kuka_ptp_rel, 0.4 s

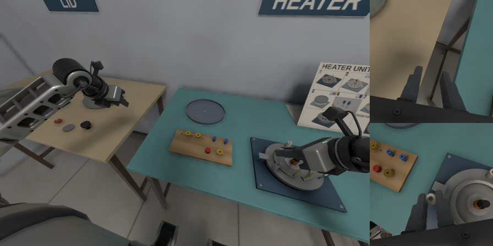R joints 15 37 -4 134 -125 98 2, 405 -203 931, 47 36 -81, 60 -80 -1, 15. L joints 10 66 3 120 -126 85 35, 452 402 955, 57 9 -82, 16 -99 0, 30. Torso joints 379. Base. Head 17 44. Camera 119 24 1256, 69 21 -70, 29 -96 0

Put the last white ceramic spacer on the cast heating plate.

R: PTP_REL {A1 -8.52, A2 5.32, A3 18.83, A4 -3.04, A5 4.48, A6 0.68, A7 -1.20}
R: GRIP(9.0)
L: PTP_REL {A1 -0.03, A2 -0.03, A3 -0.05, A4 -0.02, A5 -0.07, A6 -0.05, A7 0.00}
